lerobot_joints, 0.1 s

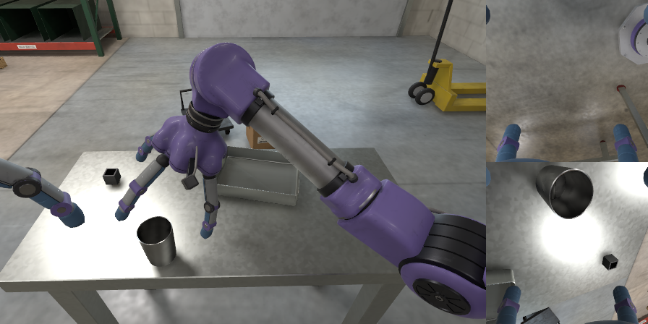R joints 37 14 81 67 -120 53, 745 -314 168, 36 22 -91, 92 -21 32, 195, tips 0 -110 179, 109 0 179, 0 109 179, -109 0 179. L joints 77 -23 36 56 -150 144, 736 -21 330, 0 0 -100, -46 -89 0, 195, tips 0 110 179, 110 0 179, 0 -110 179, -110 0 179. Camera 412 -44 576, 40 -66 -64, -85 -52 0
{"right_j1.pos": 37.1, "right_j2.pos": 14.2, "right_j3.pos": 81.2, "right_j4.pos": 67.2, "right_j5.pos": -119.8, "right_j6.pos": 52.5, "right_grip.pos": 100, "right_thumb_x.pos": 0.0, "right_thumb_y.pos": -109.5, "right_thumb_z.pos": 178.9, "right_index_x.pos": 109.5, "right_index_y.pos": 0.0, "right_index_z.pos": 179.0, "right_middle_x.pos": 0.0, "right_middle_y.pos": 109.5, "right_middle_z.pos": 178.9, "right_ring_x.pos": -109.5, "right_ring_y.pos": 0.0, "right_ring_z.pos": 179.0, "left_j1.pos": 76.6, "left_j2.pos": -23.0, "left_j3.pos": 35.8, "left_j4.pos": 55.7, "left_j5.pos": -149.6, "left_j6.pos": 144.1, "left_grip.pos": 100, "left_thumb_x.pos": 0.0, "left_thumb_y.pos": 109.8, "left_thumb_z.pos": 178.8, "left_index_x.pos": 109.9, "left_index_y.pos": 0.0, "left_index_z.pos": 178.8, "left_middle_x.pos": 0.0, "left_middle_y.pos": -109.9, "left_middle_z.pos": 178.8, "left_ring_x.pos": -109.9, "left_ring_y.pos": 0.0, "left_ring_z.pos": 178.8}

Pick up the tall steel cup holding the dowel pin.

{"right_j1.pos": 38.0, "right_j2.pos": 13.0, "right_j3.pos": 80.7, "right_j4.pos": 69.8, "right_j5.pos": -122.6, "right_j6.pos": 51.9, "right_grip.pos": 100, "right_thumb_x.pos": 0.0, "right_thumb_y.pos": -109.6, "right_thumb_z.pos": 178.9, "right_index_x.pos": 109.3, "right_index_y.pos": -0.1, "right_index_z.pos": 179.0, "right_middle_x.pos": 0.0, "right_middle_y.pos": 109.3, "right_middle_z.pos": 179.0, "right_ring_x.pos": -109.3, "right_ring_y.pos": -0.1, "right_ring_z.pos": 179.0, "left_j1.pos": 76.6, "left_j2.pos": -23.1, "left_j3.pos": 35.9, "left_j4.pos": 55.7, "left_j5.pos": -149.6, "left_j6.pos": 144.1, "left_grip.pos": 100, "left_thumb_x.pos": 0.0, "left_thumb_y.pos": 109.8, "left_thumb_z.pos": 178.8, "left_index_x.pos": 109.9, "left_index_y.pos": 0.0, "left_index_z.pos": 178.8, "left_middle_x.pos": 0.0, "left_middle_y.pos": -109.9, "left_middle_z.pos": 178.8, "left_ring_x.pos": -109.9, "left_ring_y.pos": 0.0, "left_ring_z.pos": 178.8}
